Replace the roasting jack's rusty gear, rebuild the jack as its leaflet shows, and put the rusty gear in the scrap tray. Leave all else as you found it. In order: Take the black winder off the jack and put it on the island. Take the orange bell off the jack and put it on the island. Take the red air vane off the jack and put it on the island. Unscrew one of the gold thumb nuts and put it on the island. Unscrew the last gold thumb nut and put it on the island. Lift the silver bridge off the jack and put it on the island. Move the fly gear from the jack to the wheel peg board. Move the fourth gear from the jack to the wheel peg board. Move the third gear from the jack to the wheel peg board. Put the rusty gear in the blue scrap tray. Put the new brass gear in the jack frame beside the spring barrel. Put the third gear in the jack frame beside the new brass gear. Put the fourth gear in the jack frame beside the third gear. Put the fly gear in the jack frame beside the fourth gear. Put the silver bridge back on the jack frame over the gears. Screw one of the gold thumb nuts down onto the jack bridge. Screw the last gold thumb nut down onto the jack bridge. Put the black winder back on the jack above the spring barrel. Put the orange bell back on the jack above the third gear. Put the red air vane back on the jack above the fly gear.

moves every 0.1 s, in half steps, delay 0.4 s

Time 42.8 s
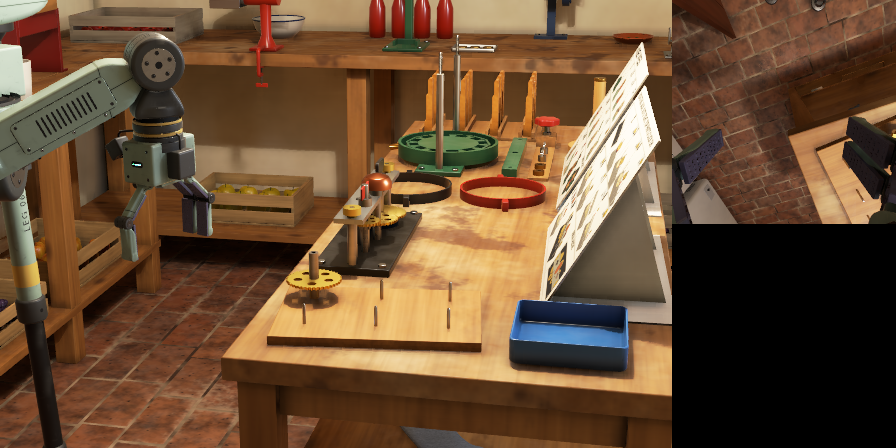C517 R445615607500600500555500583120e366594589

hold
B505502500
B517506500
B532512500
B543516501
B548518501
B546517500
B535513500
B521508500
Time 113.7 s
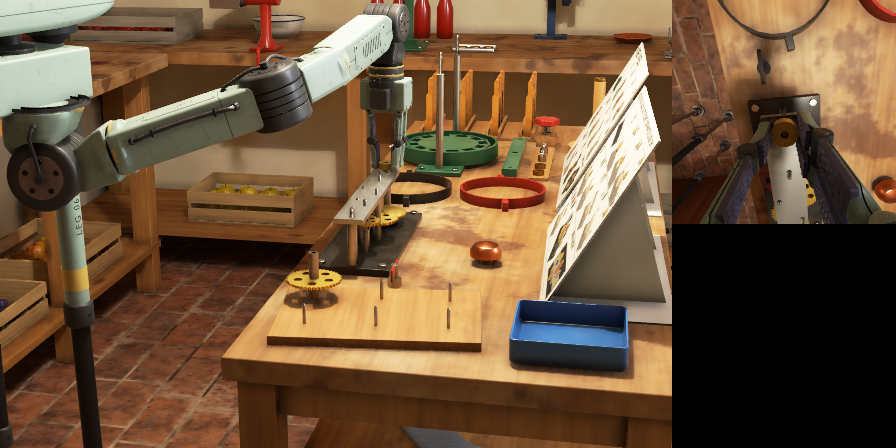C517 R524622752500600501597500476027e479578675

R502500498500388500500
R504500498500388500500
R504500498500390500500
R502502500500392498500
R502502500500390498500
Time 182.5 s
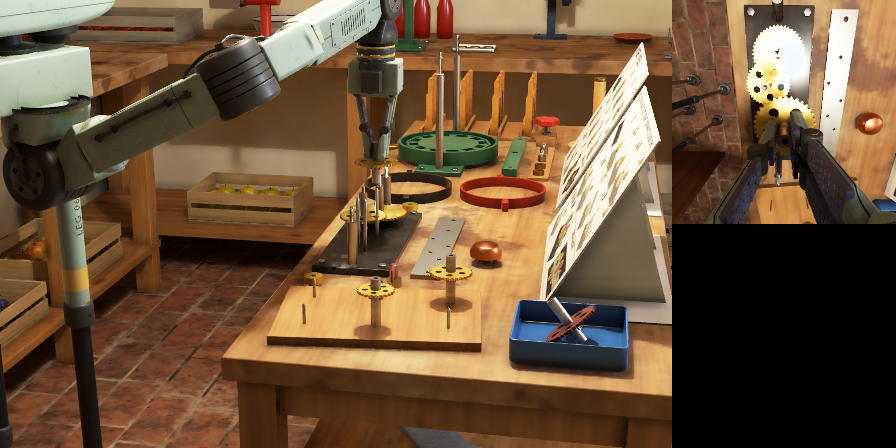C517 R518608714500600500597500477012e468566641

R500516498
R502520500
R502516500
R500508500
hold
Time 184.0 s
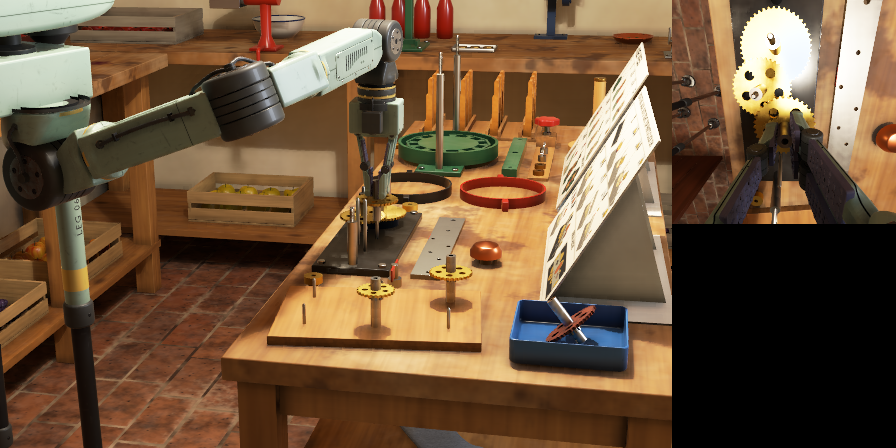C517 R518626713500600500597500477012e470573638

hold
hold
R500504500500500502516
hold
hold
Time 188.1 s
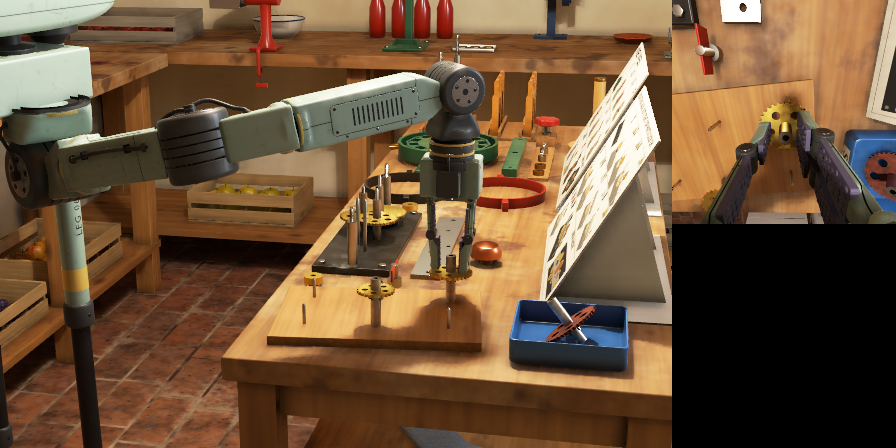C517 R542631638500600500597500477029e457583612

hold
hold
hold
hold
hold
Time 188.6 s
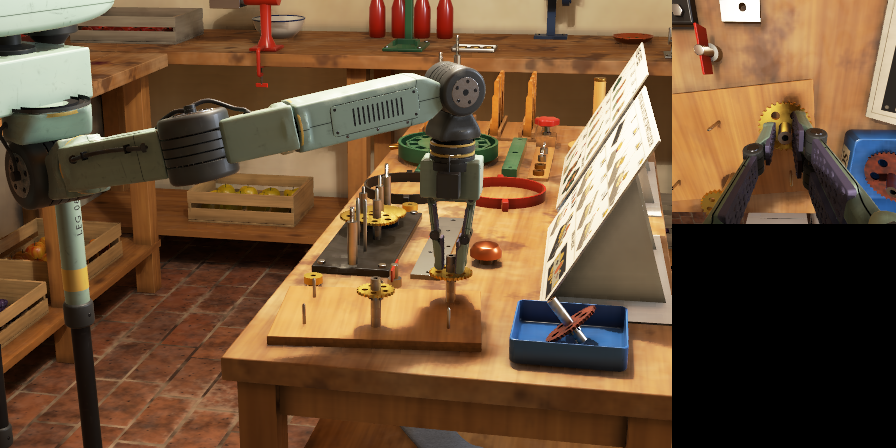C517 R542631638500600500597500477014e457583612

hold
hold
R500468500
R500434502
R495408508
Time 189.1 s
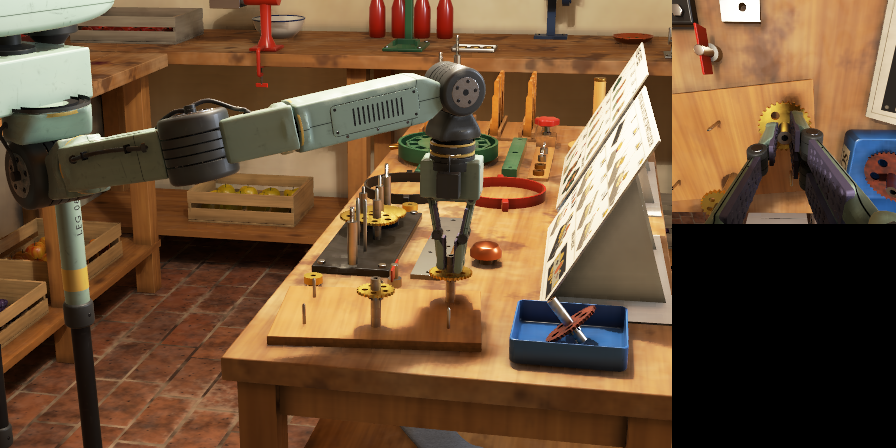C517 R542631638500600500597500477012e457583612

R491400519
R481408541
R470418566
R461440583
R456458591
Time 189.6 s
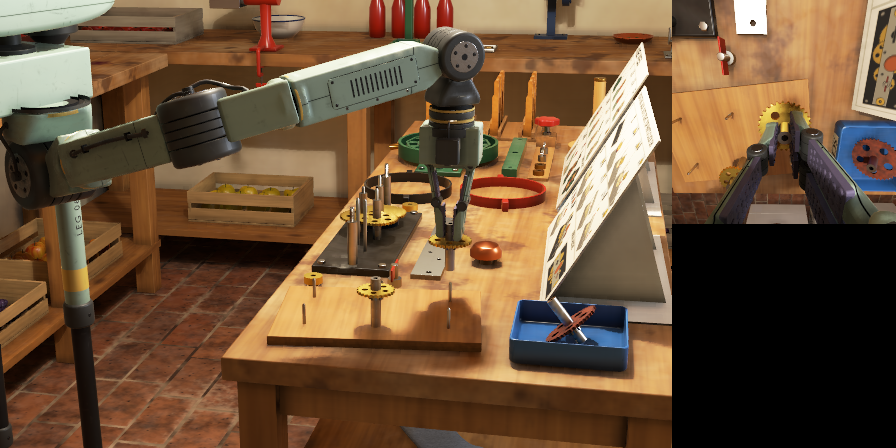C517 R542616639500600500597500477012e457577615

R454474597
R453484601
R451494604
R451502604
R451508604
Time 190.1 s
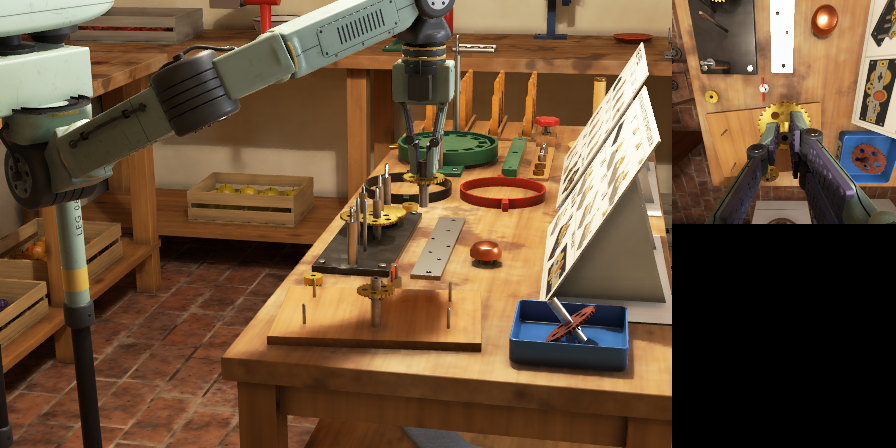C517 R532599659500600499597500477012e456567620

R453514601
R453522601
R456530595
R465536575
R475536550
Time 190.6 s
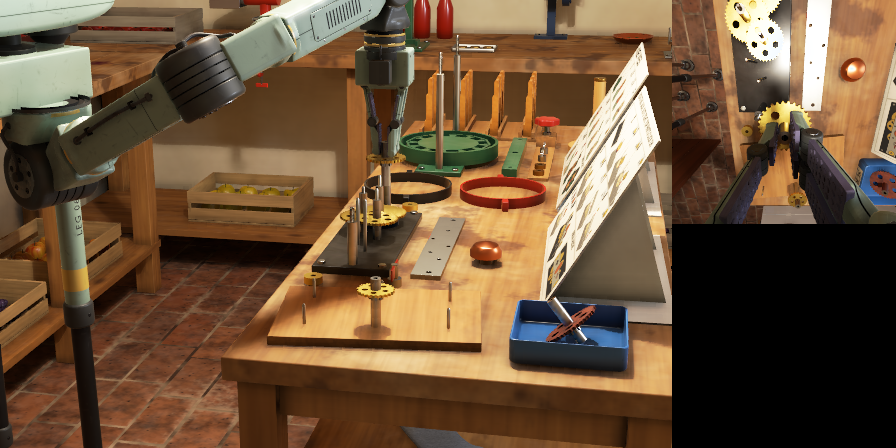C517 R519599686500600499597500477012e457563625

R488524525
R497506508
hold
hold
R502508498
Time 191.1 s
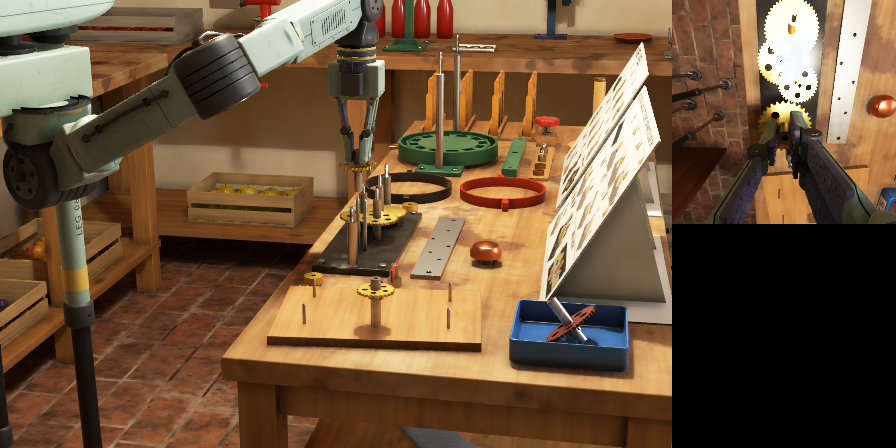C517 R510608706500600500597500477012e461563631

R504516498
R502520498
R500516500
R500510500
hold
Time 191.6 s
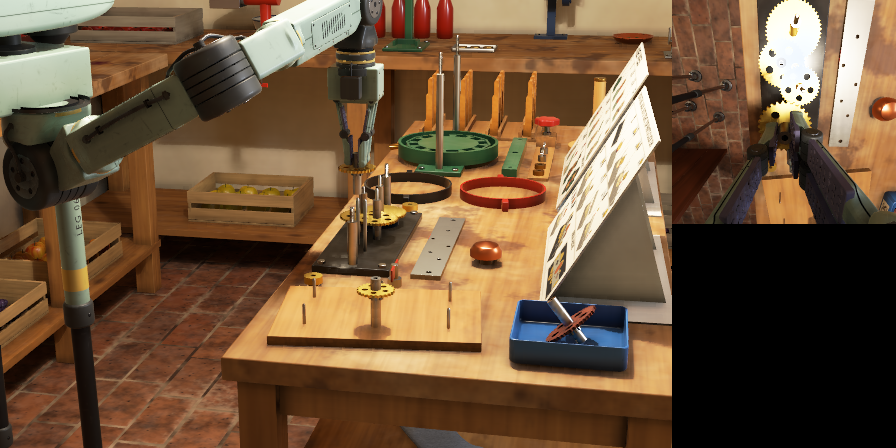C517 R510609706500600500597500477012e462564631

hold
hold
R500520500
R500544500
R500560500
R500560500
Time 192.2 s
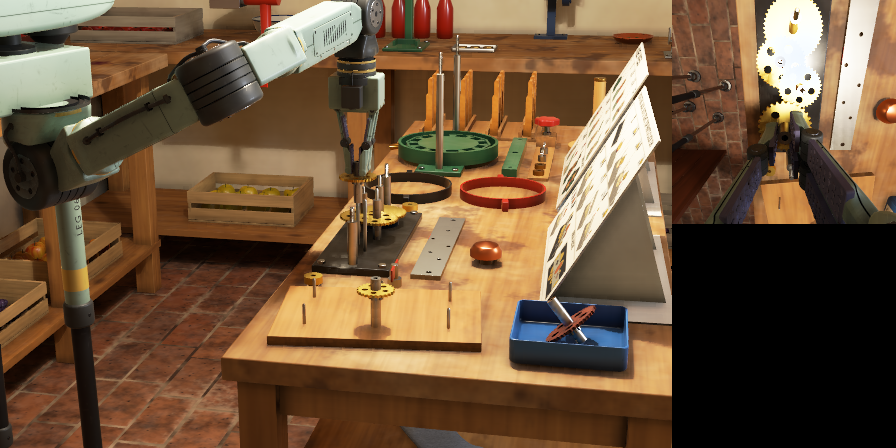C517 R510612706500600500597500477012e462565631

R500550500
R500540498
R500530500
R500522500
R500512500
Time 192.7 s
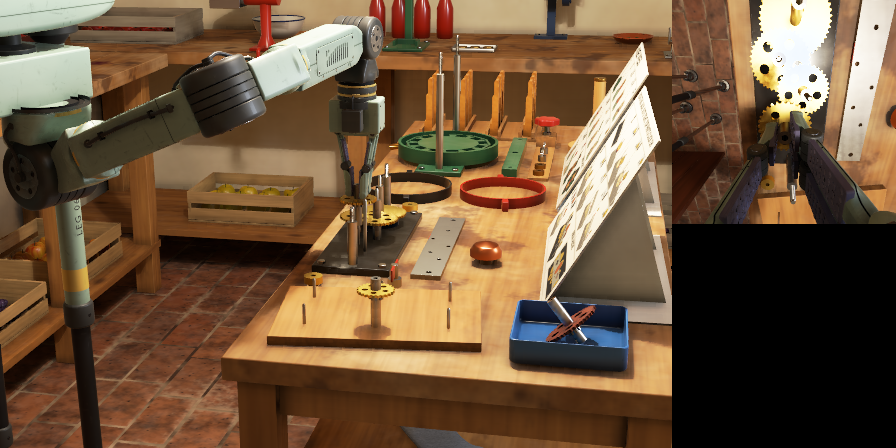C517 R510624706500600500597500477012e464570629

hold
hold
R500504500500500500516
hold
hold
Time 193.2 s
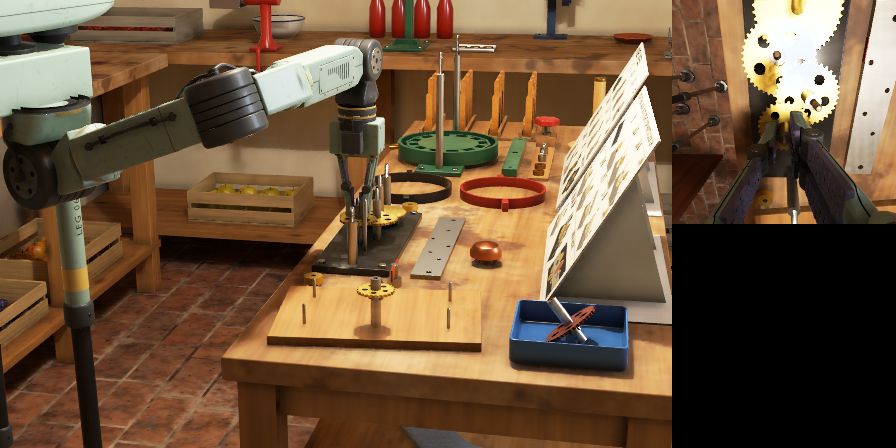C517 R510631706500600500597500477012e465573628

hold
hold
hold
R500484500
R500456500
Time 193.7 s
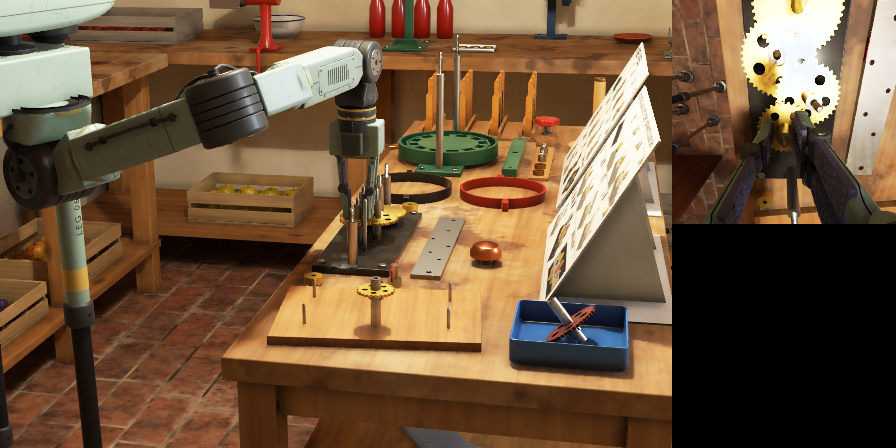C517 R510632706500600500597500477027e465574628

R500436498
R499432492
R502438470
R504450438
R504464412
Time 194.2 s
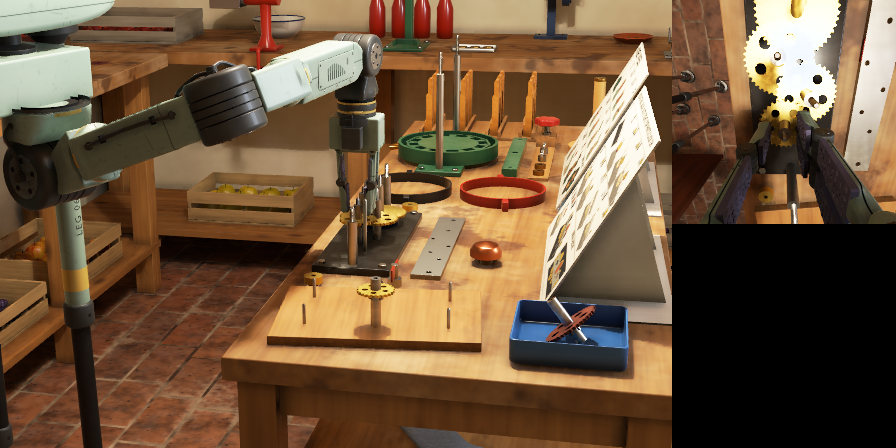C517 R510627706500600500597500477029e464572628

R505474401
R505480395
R505486395
R503490398
R505494393
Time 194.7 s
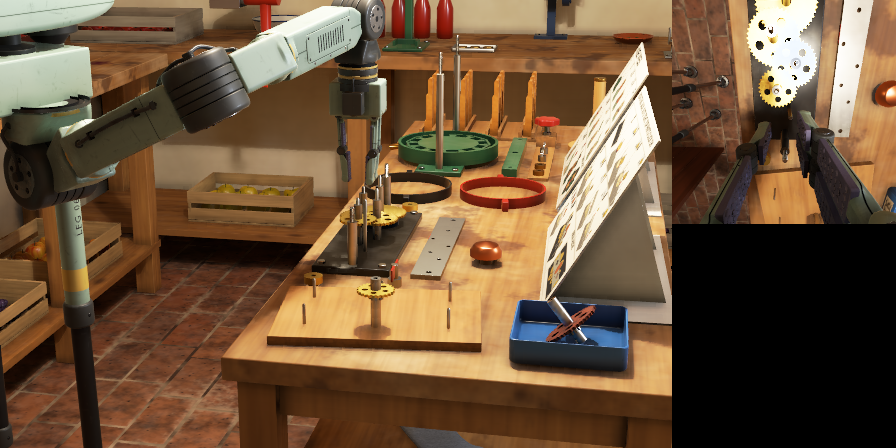C517 R511612694500600500597500477029e457567622

R505496393
R505500395
R505504393
R505508395
R505512395
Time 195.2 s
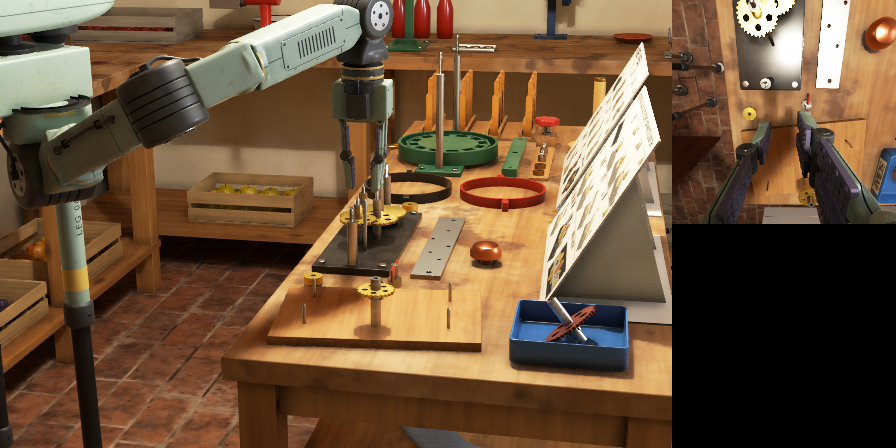C517 R512609666500600500597500477029e445569608

R505516395
R505526399
R504538406
R503546426
R503548452
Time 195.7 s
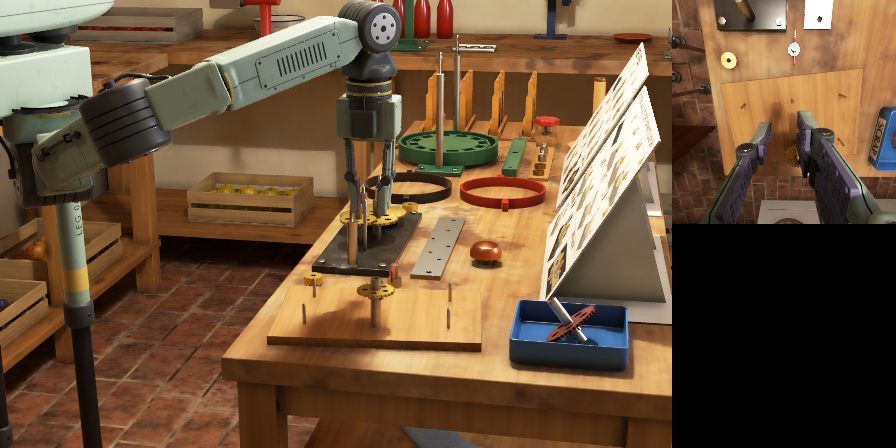C517 R513610638500600501597500477029e435573599

R502540476
R499520492
hold
hold
hold
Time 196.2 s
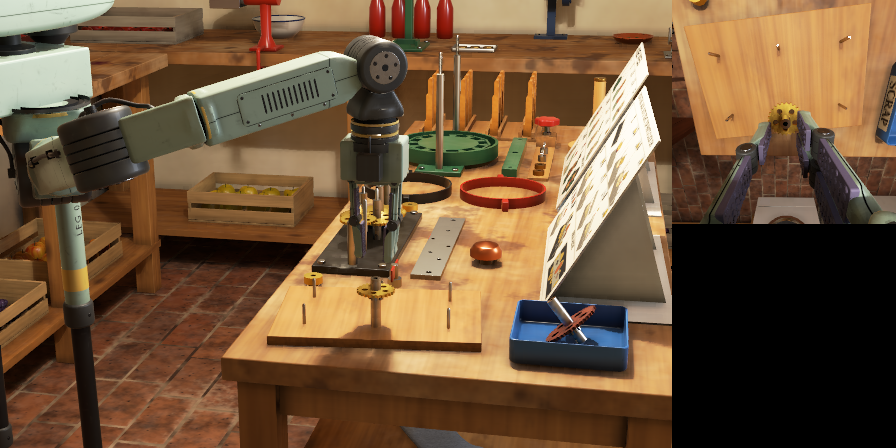C517 R515620616500600501597500477029e429580593

R500514502
R500528504
R500532502
R500524500
R500514500
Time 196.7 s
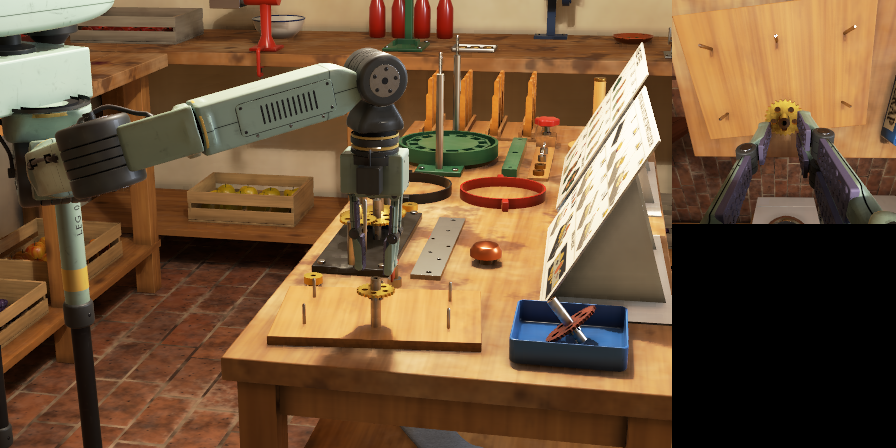C517 R514623615500600500597500477029e429581593

hold
hold
R500498500500500500472
hold
R500500500
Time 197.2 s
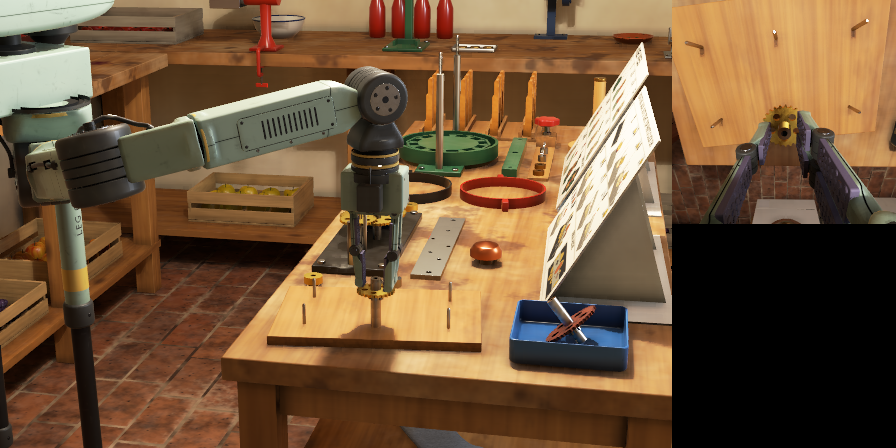C517 R514629615500600500597500477029e429584592

hold
hold
hold
hold
hold
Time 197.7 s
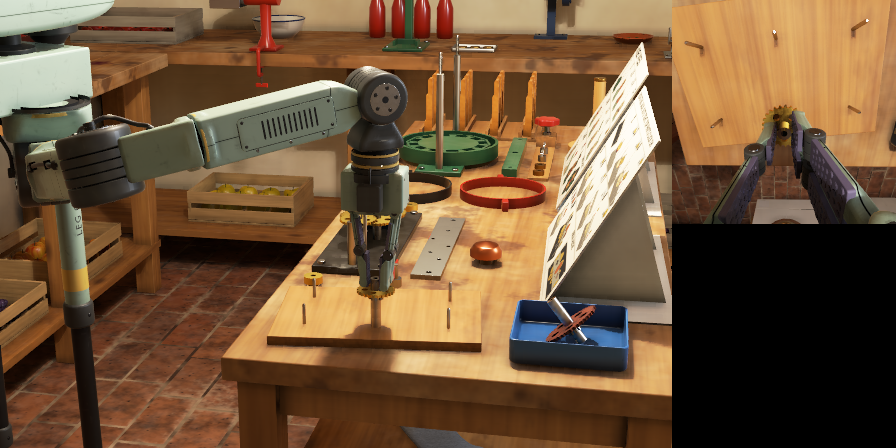C517 R514629615500600500597500477013e429584592

hold
hold
R500478500
R500456500
R500448500
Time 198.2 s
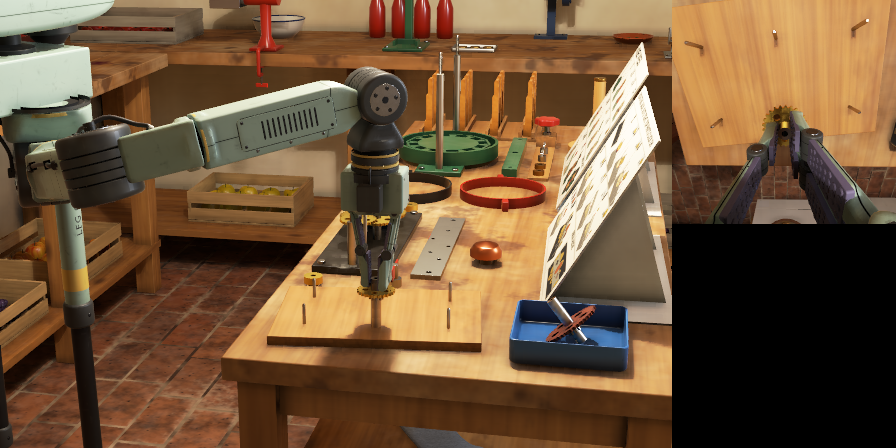C517 R514629615500600500597500477012e429584592

R498454504
R500456526
R499454550
R499456578
R498460596
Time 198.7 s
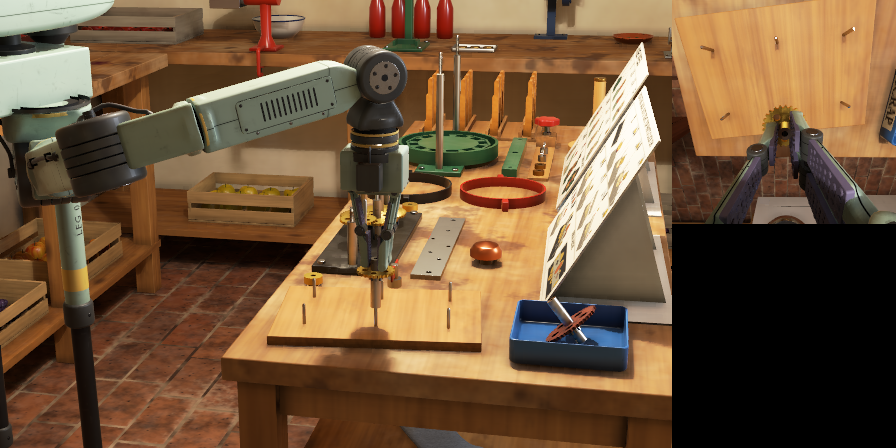C517 R514621615500600500597500477012e429581593

R497468602
R497470606
R499474606
R499478608
R497480610
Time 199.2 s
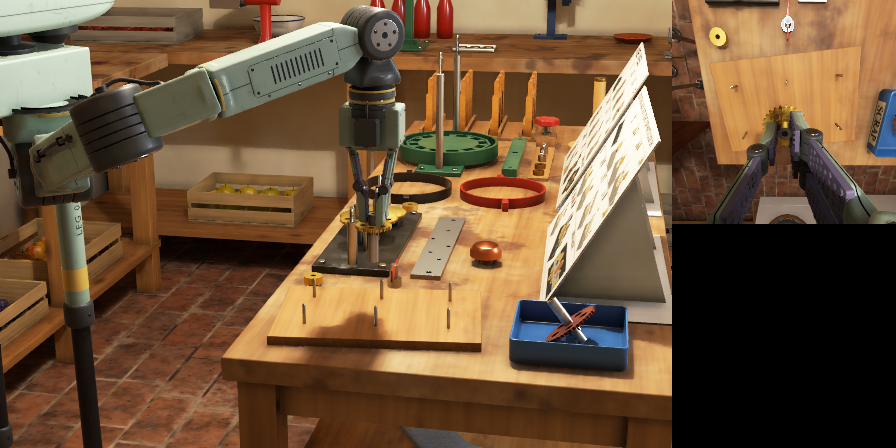C517 R514610633500600500597500477012e433574598

R497482608
R499484606
R499488606
R499492608
R497498604
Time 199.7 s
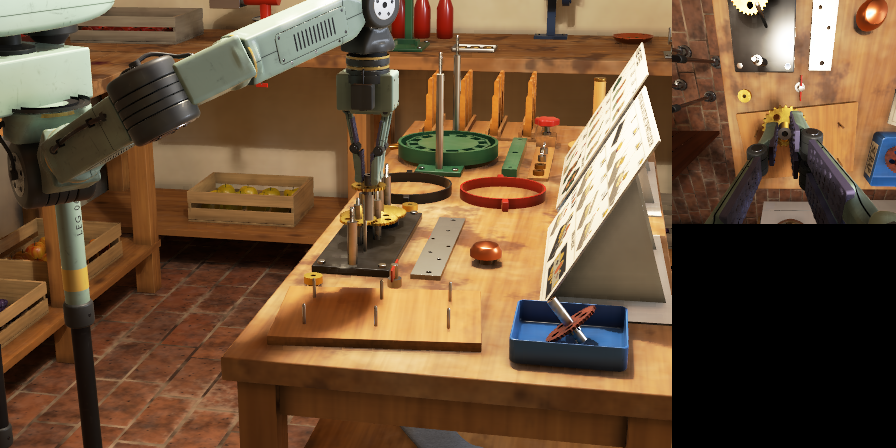C517 R513603663500600499597500477012e444567608

R498508586
R498518558
R500514530
R501504508
hold
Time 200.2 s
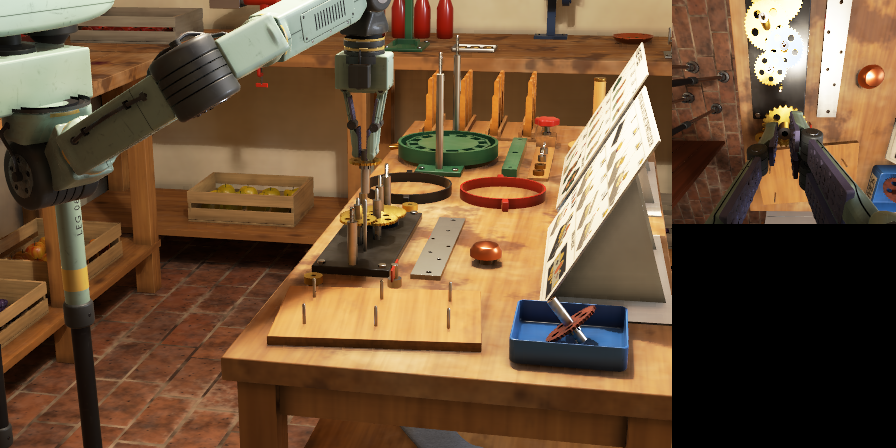C517 R513601691500600499597500477012e455562623

hold
R500510500
R500518500
R500520498
R500516498
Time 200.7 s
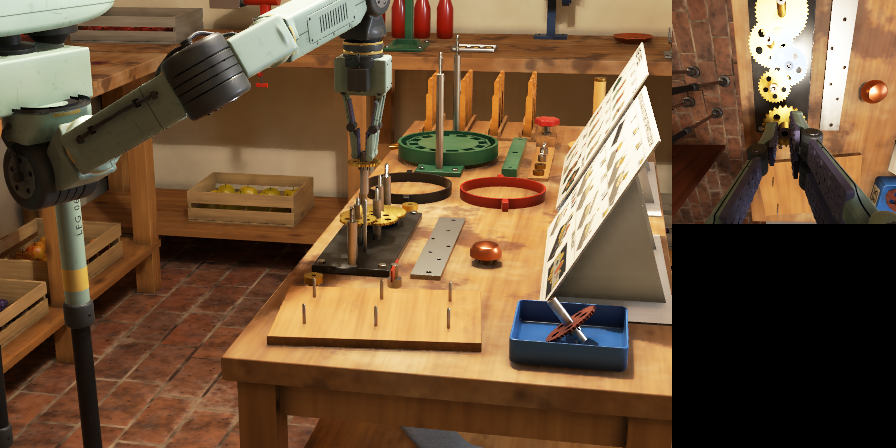C517 R513604697500600500597500477012e458563627

R500510500
hold
hold
hold
R500522500
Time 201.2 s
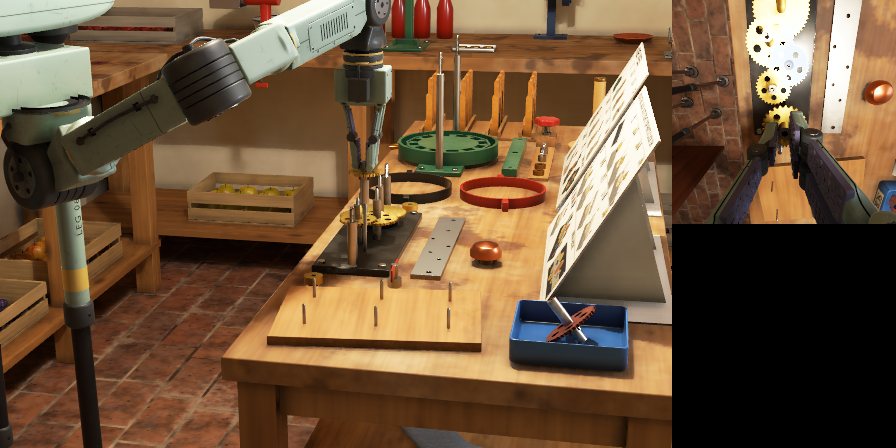C517 R513608697500600500597500477012e459564626

R500548500
R500564500
R500564500
R500556500
R500548500
R500534500
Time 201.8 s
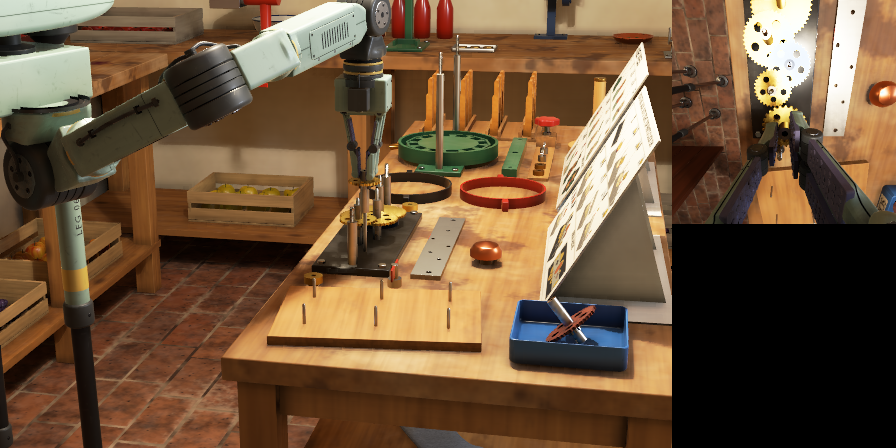C517 R513613697500600500597500477012e459567625

R498524500
R500512500
hold
hold
R500504500500500500516
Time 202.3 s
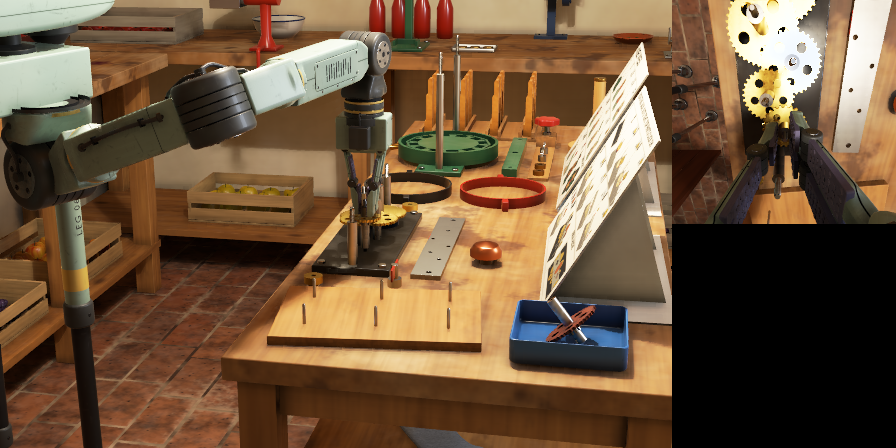C517 R513628697500600500597500477012e461573623

hold
hold
hold
hold
hold
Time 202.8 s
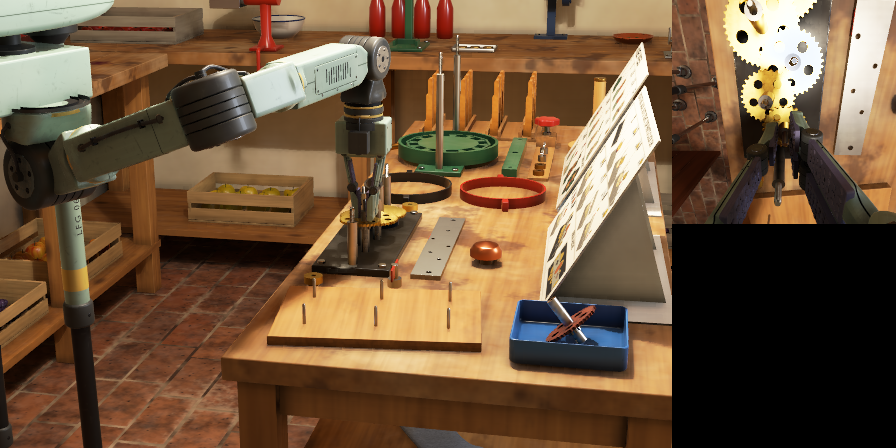C517 R513629697500600500597500477013e461573623

R500486498
R500460498
R504444502500500500532
R515446507
R535468514
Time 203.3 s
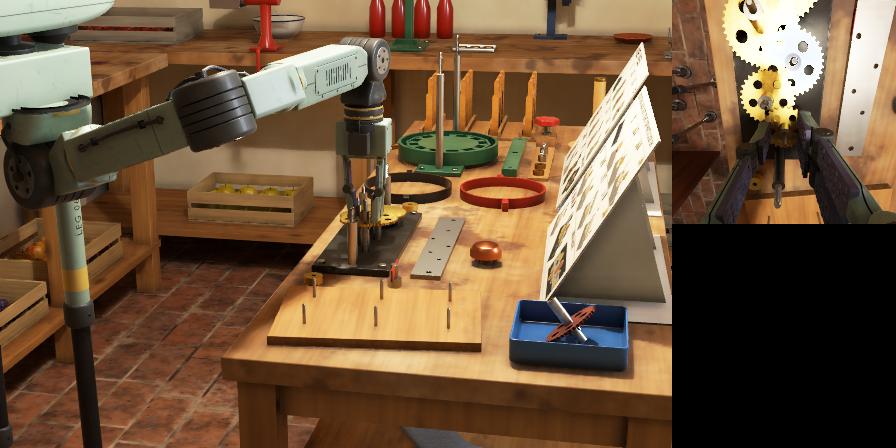C517 R513629697500600500597500477029e461573623

R562496524
R580520531
R585536534
R582544533
R582550533
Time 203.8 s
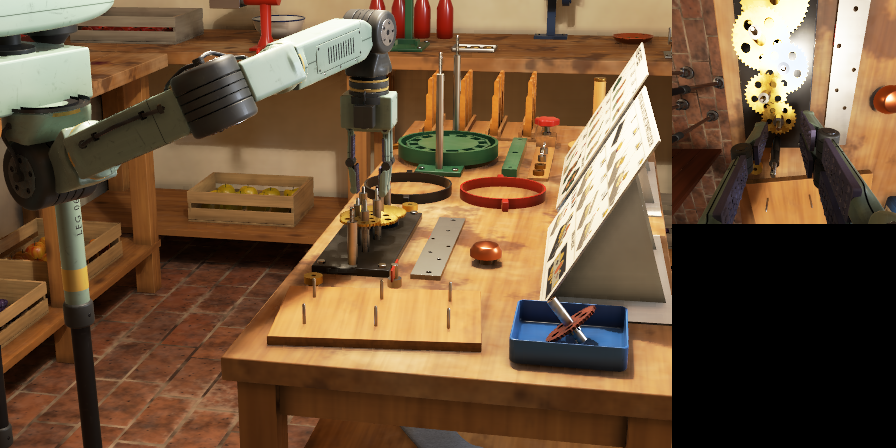C517 R516618698500600500597500477040e462569627

R570552527
R547546519
R529534510
R512518503
hold
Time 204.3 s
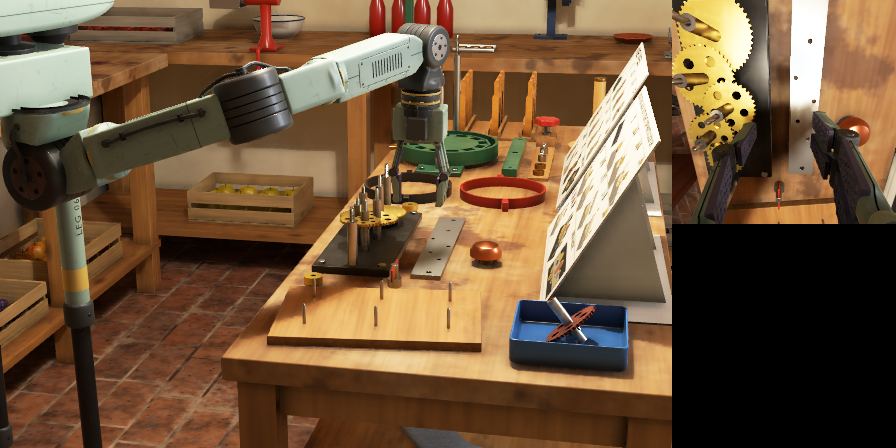C517 R538627706499600500597501477061e474577645

hold
hold
R502530502
R502558502
R500564500
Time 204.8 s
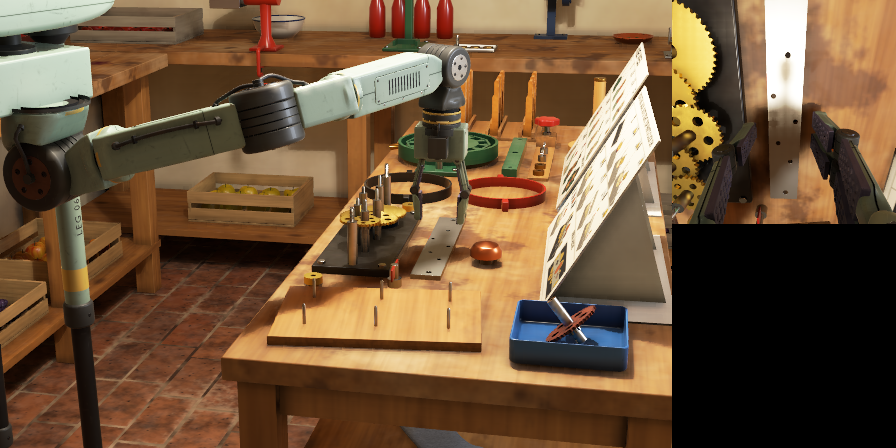C517 R545634709500600500597500477061e477581650

R500546500
R500524500
hold
hold
R498498500500500500460
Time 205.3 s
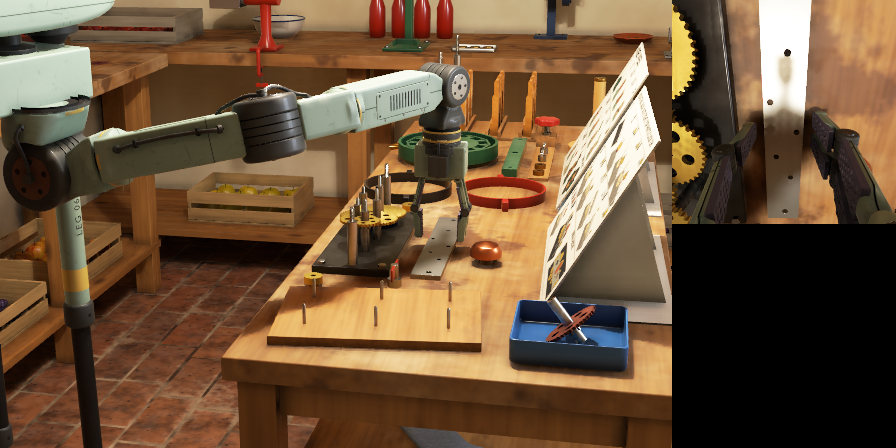C517 R545644709500600500597500477061e478586649

R500500500500500500460
R500500500500500500460
R500500500500500500460
R500500500500500500490
R500500500500500500490
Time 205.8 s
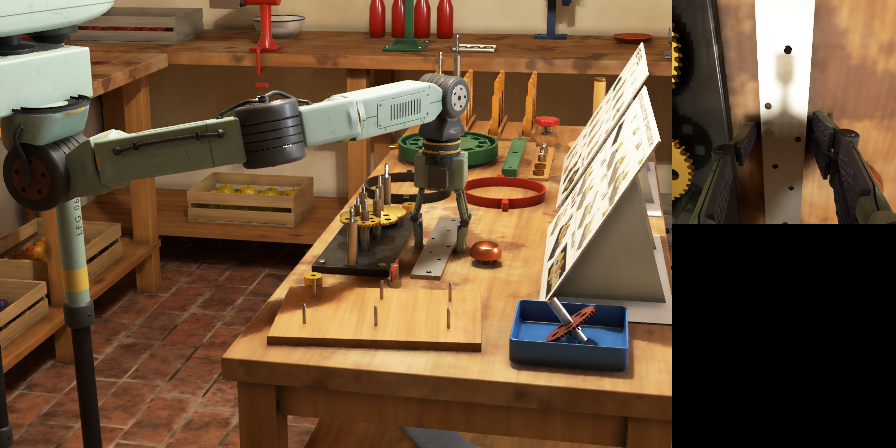C517 R545647709500600500597500477059e478587649

R500500500500500500490
hold
hold
hold
R496466502
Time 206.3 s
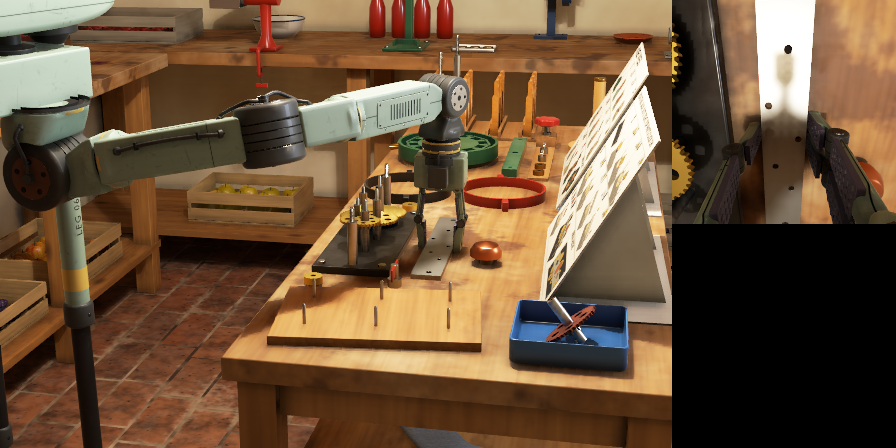C517 R545647709500600500597500477048e478587649

R490432503
R478404505
R464398508
R445402514
R429418517
R413436520
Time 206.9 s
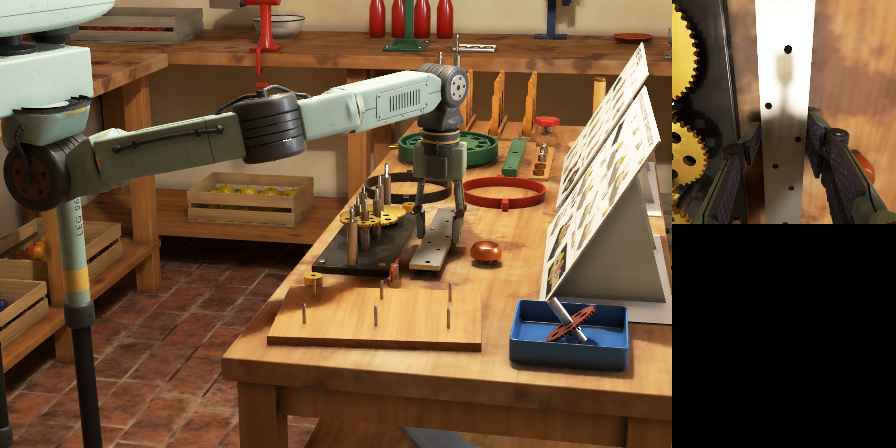C517 R544640710500600500597500477048e477584649

R407460522
R419488519
R441506514
R468510506
R488504503
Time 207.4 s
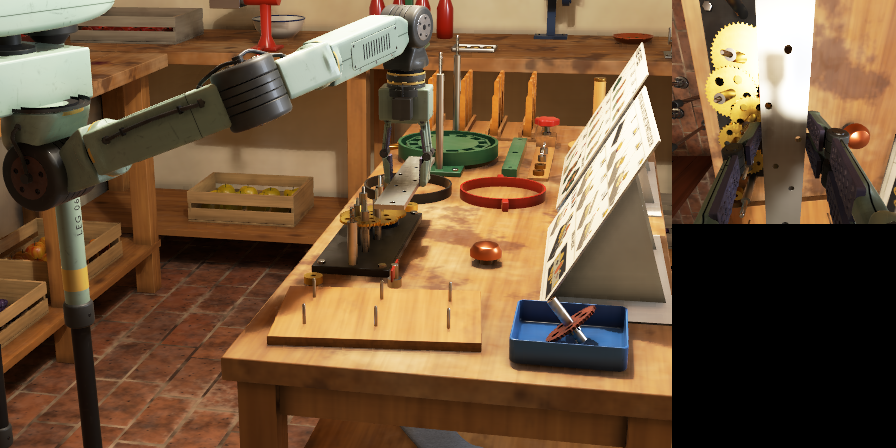C517 R528617713501600500597499477048e471571644

hold
hold
R500504500
R500510500
R500508500
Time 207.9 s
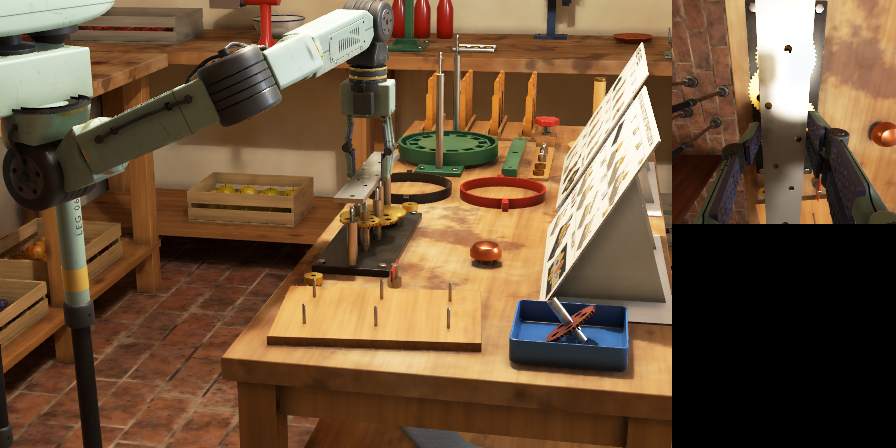C517 R515617716500600500597500477048e468568640

hold
hold
R500508500
R500516500
R500512500
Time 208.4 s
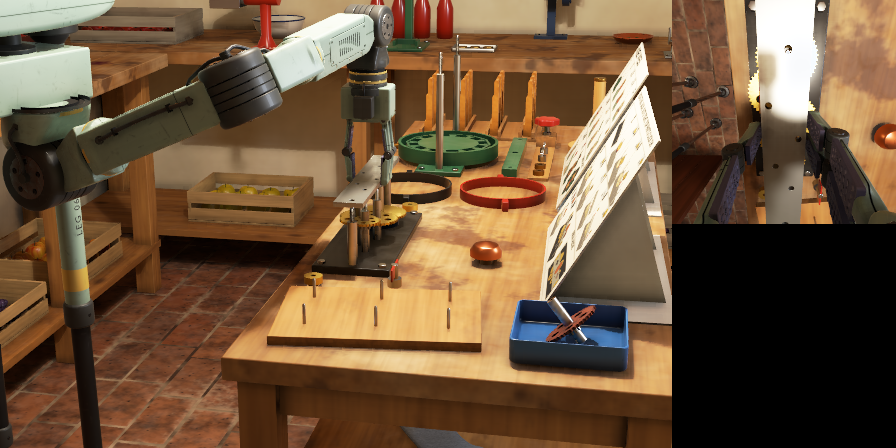C517 R515619716500600500597500477048e469569640

hold
hold
R500506500
R500516500
R500522500
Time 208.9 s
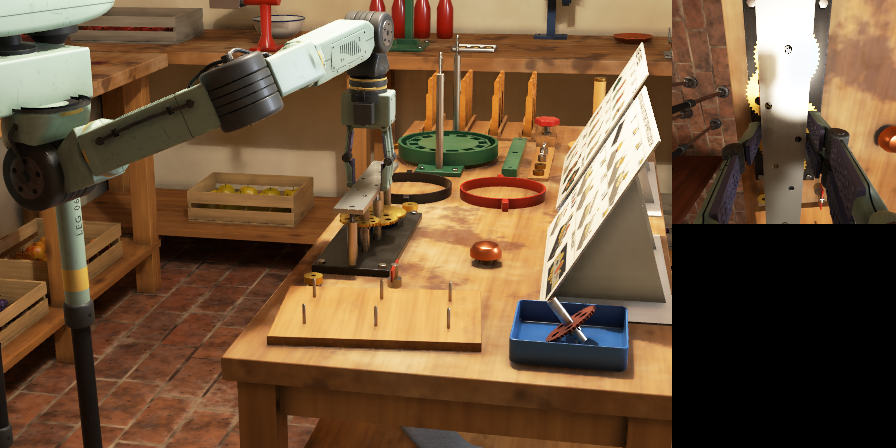C517 R515621716500600500597500477048e469570639

R500518500
R500510500
hold
hold
R500504500500500500514
R500504500500500500512
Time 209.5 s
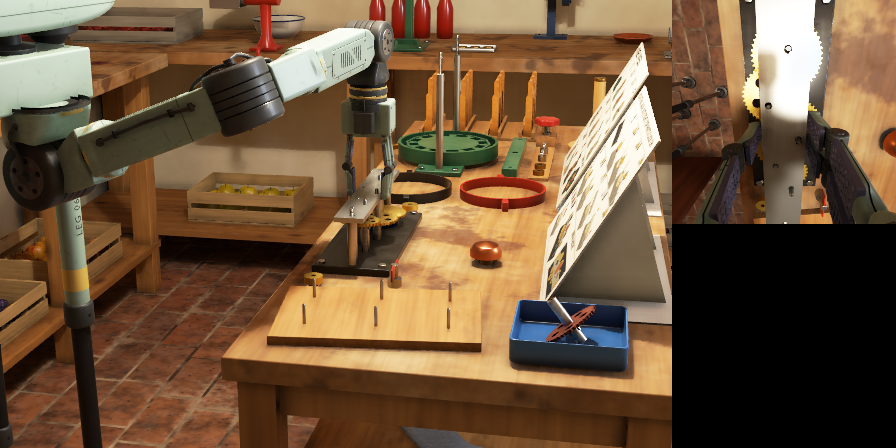C517 R515625716500600500597500477048e470572639

hold
hold
R500486502
R502464504500502500500
R509452521500506500482
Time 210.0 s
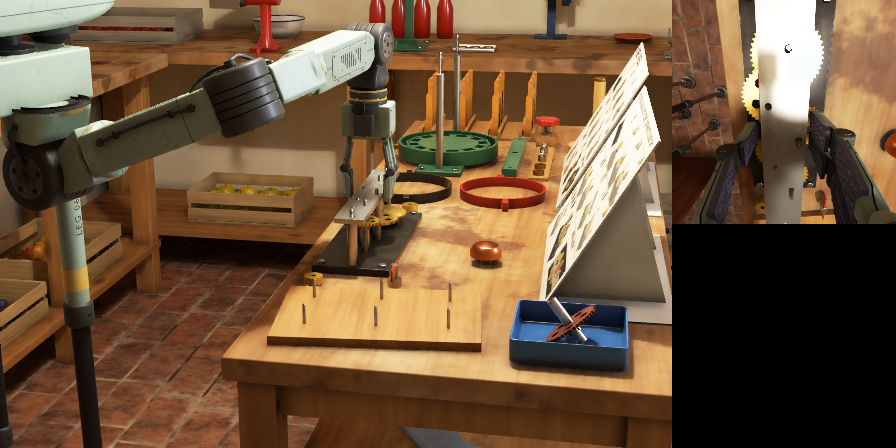C517 R515626716500600500597500477060e470572639

R522456553500512500500
R533468580500516500500
R540480593500518500500
R541490597500520500500
R543500599500520500500
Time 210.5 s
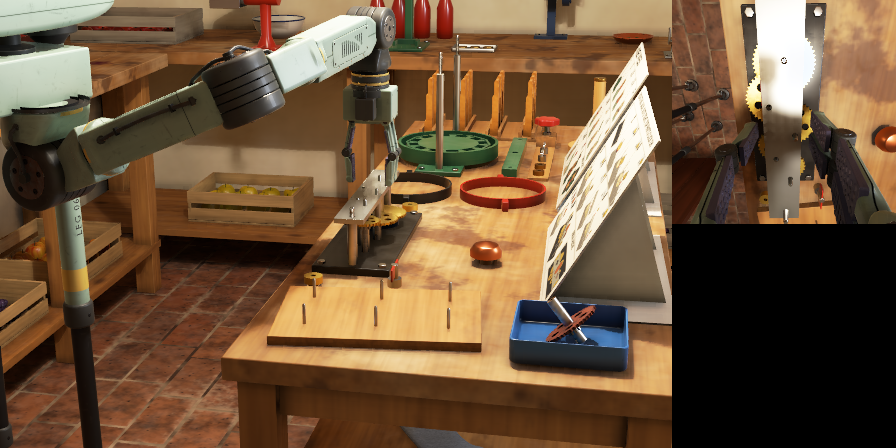C517 R517619720500600500597500474054e470569641

R543514597500518498500
R541526595500518498500
R536544588500520498500
R533564574500520496500
R526574554500518496500
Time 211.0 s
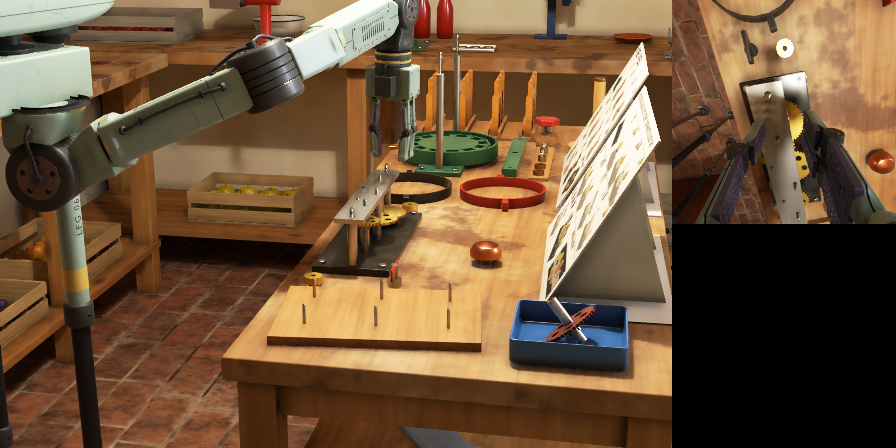C517 R527615745499600500591501458042e476570669

R514570531500514498500
R507548512502508498500
R502522502
hold
hold
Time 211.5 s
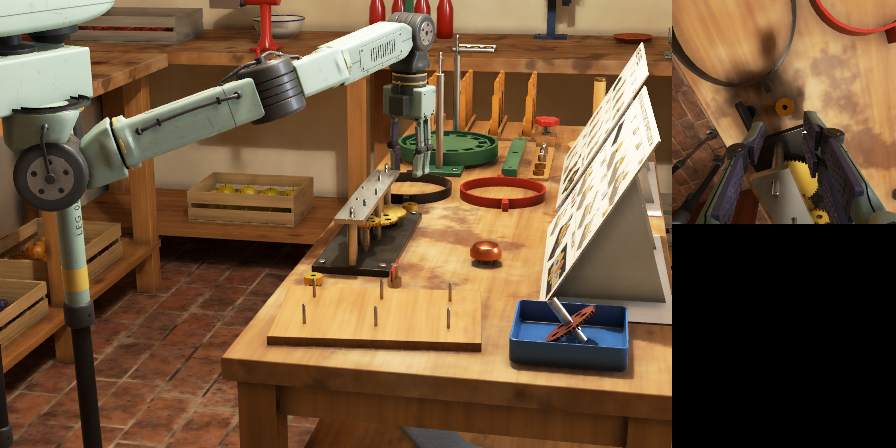C517 R535629764499600499582501443042e475580697

R500530502
R500558500
R502564500
R502546500
R500524500
